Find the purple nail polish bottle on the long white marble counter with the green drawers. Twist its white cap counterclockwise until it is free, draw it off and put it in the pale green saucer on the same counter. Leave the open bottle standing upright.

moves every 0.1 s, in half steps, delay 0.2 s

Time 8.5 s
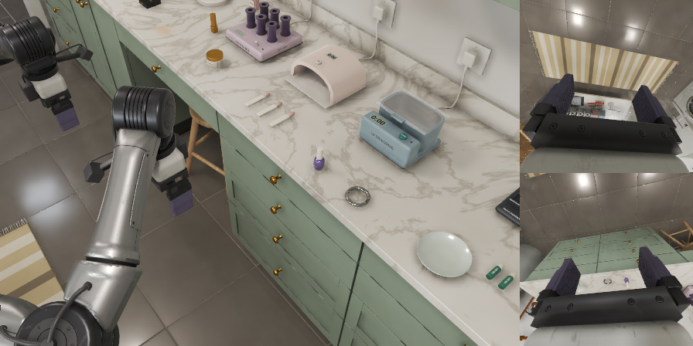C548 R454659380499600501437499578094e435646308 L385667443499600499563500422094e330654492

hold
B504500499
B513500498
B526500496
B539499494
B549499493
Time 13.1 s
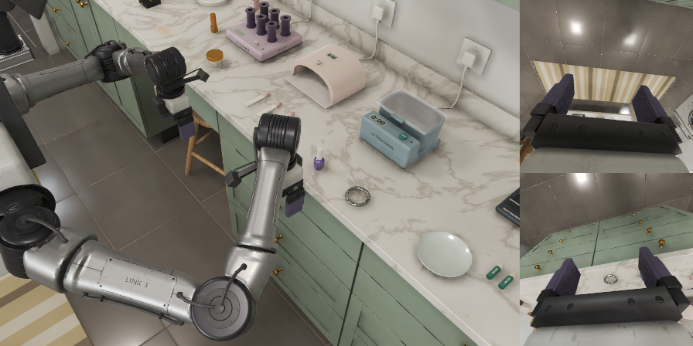C548 R504698409499600501442499582094e480684337 L439707476499600499557500418094e387692529

R500536500e500538500 L500536500e500538500
R500538500e500538500 L500538500e500538500
R500538500e500538500 L500538500e500538500
R500536500e500536500 L500534500e500536500
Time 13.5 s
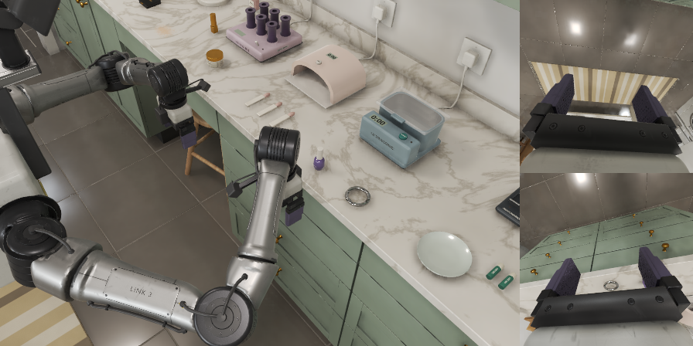C548 R504708409499600501442499582094e480695337 L439716476499600499557500418094e387703529

R500530500e501534502 L500530500e502532499
R500520500e502528503 L500522500e503526501
R500510500 L500510500
R500502500
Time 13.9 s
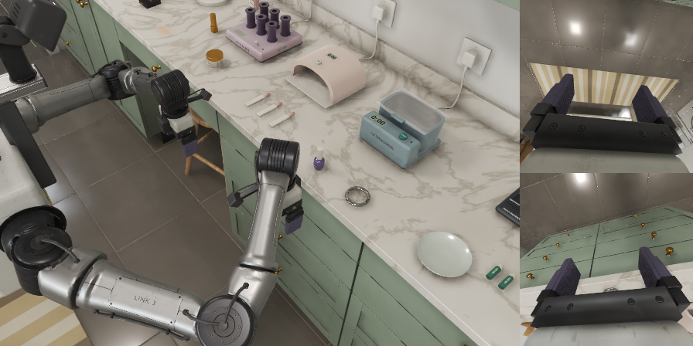C548 R504714409499600501442499582094e480702337 L439723476499600499557500418094e388710529

hold
hold
hold
R503500505500514500460e501490502 L504502500501500497461
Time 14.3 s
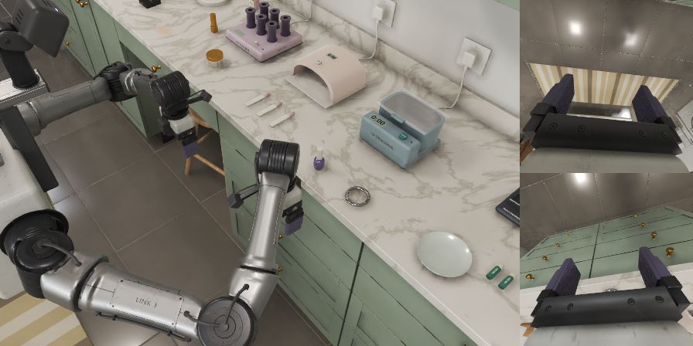C548 R504714409499600501442499582094e480702338 L439723476499600499557500418094e388710529

R506498510500532500460e502478503 L511502499503500496500e501484502
R511494519500556500460e504460507 L519502496503502494500e504476500
R515494526500578500460e503446510 L528502496506502490500e506472499
R515492531500590500460e503438514 L536502494507504484500e506470499
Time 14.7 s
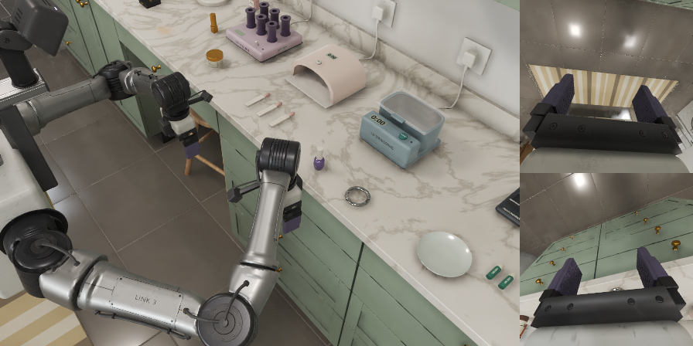C548 R505714411499600501463499593080e480697338 L441723476502600501557500418085e388707529

R518492531500596500500e506456522 L542502493508504482500e510462497
R518492531500598500500e508478530 L548502492511504478500e511456496
R516494532500596500500 L552502491511504475500e511458491
R514494533501596497500e506482531 L556502489511504475500e515474485
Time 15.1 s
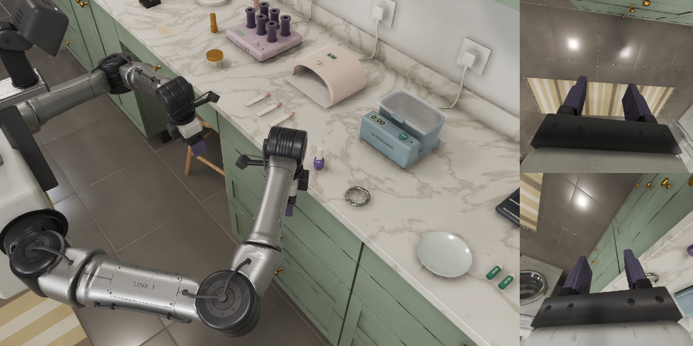C548 R509712417499600501532499595044e481688343 L450724474515599507554498416055e390699528

R516494532499598498500e503472530 L556502489511504475500
R518492531500598500500e502476529 L556504489511506475500
R515494531500598500500 L556504489511506475500
R516492532502598499500 L557500491511504475500
